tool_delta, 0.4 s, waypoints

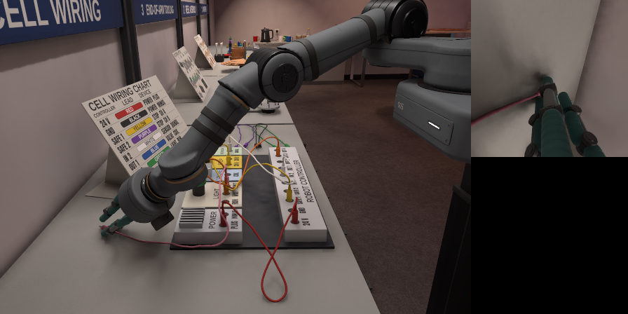R -298 453 726, -67 64 38, -71 -38 -59, 24. Base. Camera 475, -1 37 93, 100 2 0

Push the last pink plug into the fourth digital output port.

R502498503500501500490 B500500500
